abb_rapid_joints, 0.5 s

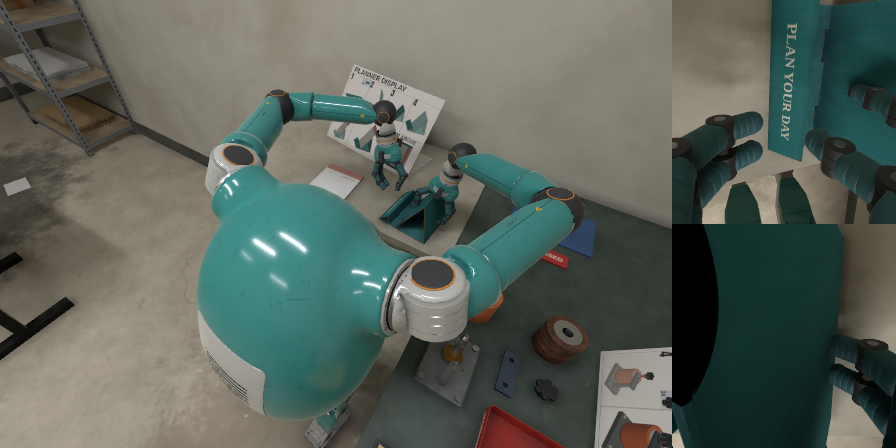R joints 96 43 -88 85 -80 69 -31, 506 -65 909, 0 14 -99, 1 -99 -14, 70, tips 0 -49 144, 12 38 146, -12 38 146. L joints 85 51 -67 94 -83 76 -30, 485 79 958, -1 -29 -96, 0 -96 29, 29, tips 0 24 146, 12 -23 147, -12 -23 147. Torso joints 480. Base. Camera -277 -271 1633, 55 41 -73, 63 -78 4
T_ROB_R: MoveAbsJ [96.3,42.8,-88.2,84.7,-79.8,68.7,-31.4], vmax, fine, tool0;
T_ROB_R: g_MoveTo 70.3;
T_ROB_R: Set_thumb [0.0,-49.4,144.2];
T_ROB_R: Set_index [11.5,38.2,146.3];
T_ROB_R: Set_middle [-11.5,37.9,146.3];
T_ROB_L: MoveAbsJ [85.0,51.1,-67.4,94.2,-83.0,76.3,-30.3], vmax, fine, tool0;
T_ROB_L: g_MoveTo 29.2;
T_ROB_L: Set_thumb [0.0,23.6,145.5];
T_ROB_L: Set_index [11.5,-22.7,146.6];
T_ROB_L: Set_middle [-11.5,-22.7,146.8];
Set_torso [479.7];
Set_base [0.0,0.0,0.0];

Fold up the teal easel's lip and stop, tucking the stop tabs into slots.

T_ROB_R: MoveAbsJ [96.3,43.5,-88.2,85.5,-79.4,69.3,-31.4], vmax, fine, tool0;
T_ROB_R: g_MoveTo 57.4;
T_ROB_R: Set_thumb [0.0,-39.9,148.8];
T_ROB_R: Set_index [11.5,41.1,150.0];
T_ROB_R: Set_middle [-11.5,43.4,149.6];
T_ROB_L: MoveAbsJ [84.6,64.4,-65.9,101.2,-80.6,82.8,-31.7], vmax, fine, tool0;
T_ROB_L: Set_thumb [0.0,23.9,145.6];
T_ROB_L: Set_index [11.5,-22.5,146.1];
T_ROB_L: Set_middle [-11.5,-22.7,146.5];
